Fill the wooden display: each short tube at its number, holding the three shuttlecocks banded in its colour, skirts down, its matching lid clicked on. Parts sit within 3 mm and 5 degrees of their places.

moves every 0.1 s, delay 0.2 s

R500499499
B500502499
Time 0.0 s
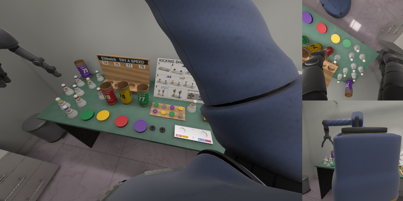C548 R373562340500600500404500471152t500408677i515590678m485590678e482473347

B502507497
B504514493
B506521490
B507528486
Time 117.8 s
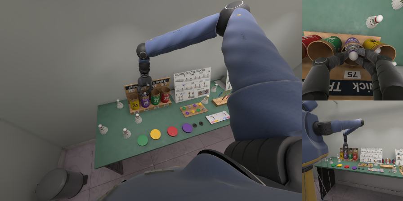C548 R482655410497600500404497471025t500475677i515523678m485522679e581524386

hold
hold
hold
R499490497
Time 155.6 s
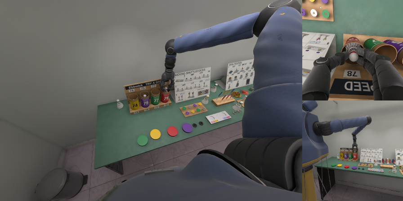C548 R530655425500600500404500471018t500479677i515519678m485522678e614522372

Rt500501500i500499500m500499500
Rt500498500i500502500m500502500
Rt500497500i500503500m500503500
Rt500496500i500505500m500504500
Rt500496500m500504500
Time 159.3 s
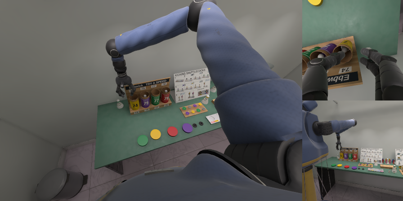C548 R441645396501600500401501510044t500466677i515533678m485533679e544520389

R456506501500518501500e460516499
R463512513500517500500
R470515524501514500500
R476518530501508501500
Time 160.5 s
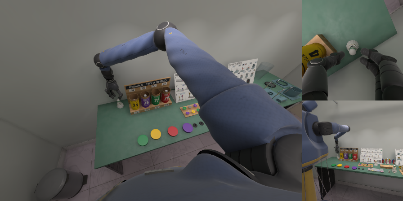C548 R417674413500600500408500539044t500466677i515533678m485533679e514543388

R501514499
R500511500
R500509500
R501507499
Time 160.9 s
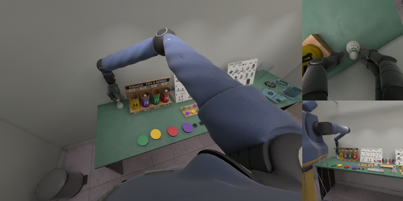C548 R417680413500600500408500539044t500466677i515533678m485533679e513548388

R501504498
hold
R499499499
hold
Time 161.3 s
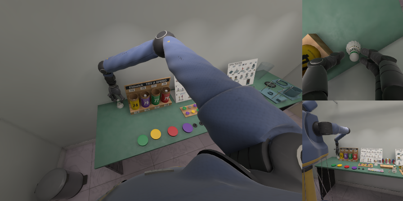C548 R418682414500600500408500539044t500466677i515533678m485533679e513550388

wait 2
R499499500t500506500i500494500m500494500
R498498501
Rt500506500i500494500m500494500
Rt500506500i500494500m500494500
R500499499t500506500i500494500m500494500
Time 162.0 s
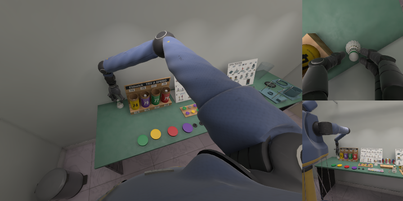C548 R417682414500600500408500539034t500471677i515527678m485528678e513550388

Rt500506500i500494500m500494500
Rt500506500i500494500m500494500
Rt500506500i500494500m500494500
Rt500501499i500494499m500494499
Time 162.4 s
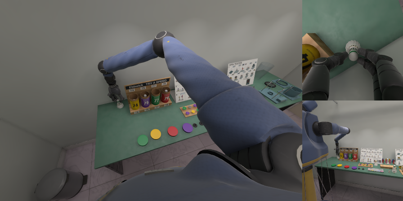C548 R417682414500600500408500539022t500477677i515522679m485522679e513550388

Rt500504499i500497499m500497499
Rt500504498
Ri500499499m500499499
hold
hold
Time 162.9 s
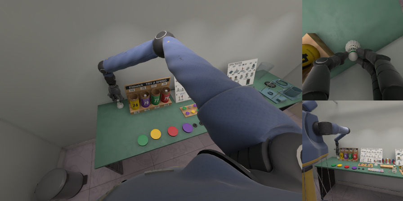C548 R417682414500600500408500539019t500479677i515520679m485520679e513550388

hold
R499490499e497494499
R498480498
R498470498
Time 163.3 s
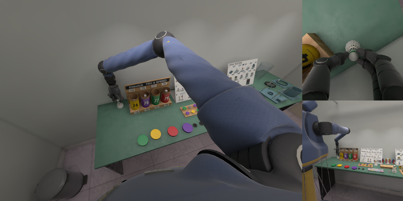C548 R417682414500600500408500539019t500479677i515520679m485520679e513549388

R499465496
R499453496e504473499
R500446493e506467498
R502443485e509466498
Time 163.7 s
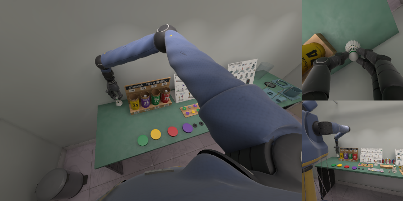C548 R417665413500600501408500539019t500479677i515520679m485520679e515540388

R505446477e511469498
R507449471499498499500e511460495
R511454468499495499500e511455491
R518456469499489499500e518457492
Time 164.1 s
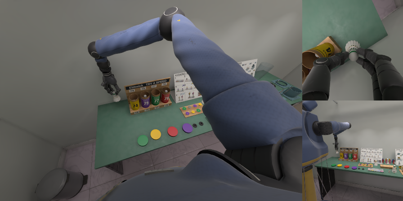C548 R419646405500600501408499538019t500479677i515520679m485520679e521524387

R526459473499484499500e527465494
R537468486499481500500e537473497
R547482499499481499500e543483499
R552491510499481499500e546489501
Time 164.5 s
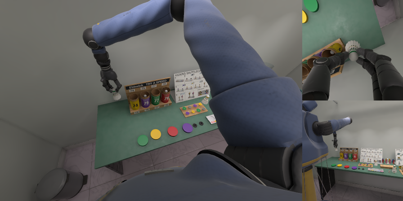C548 R432628396499600501401499515019t500479677i515520679m485520679e533507385

R553496515499481499500e547493500
R553499517499481499500e547494498
R552499516499481499500e545495497
R553499515500482499500e545496496
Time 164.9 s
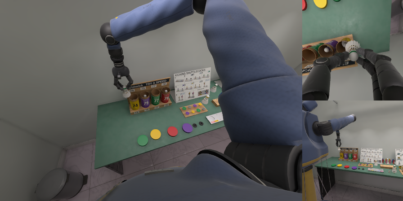C548 R454627402500600500401500488019t500479677i515520679m485520679e552503383

R553499516500485499500e548505497
R552501516500492500500
R552502517
R553500517500500499500
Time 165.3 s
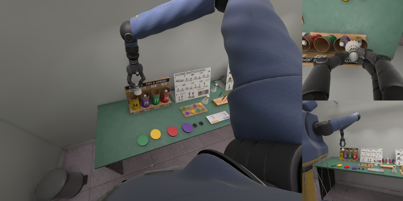C548 R473627408499600500404499471019t500479677i515520679m485520679e573503382

R551499516e540502490
R546497514e535500490
R538497510e529502491
R529501508e522505494
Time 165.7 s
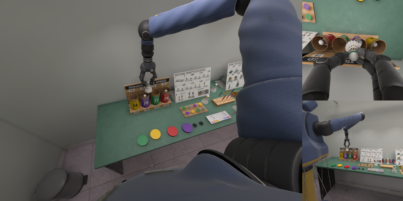C548 R495628415499600500404499471019t500479677i515520679m485520679e590504377

R522506506e515507497
R514509504e509507500
R508511501
R502511499
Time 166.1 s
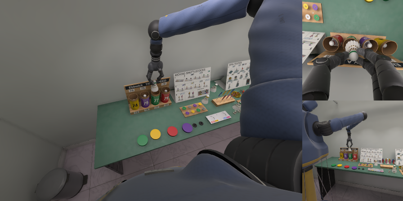C548 R505630418500600500404500471019t500479677i515520679m485520679e598506375

R500508499
R499504498
hold
hold
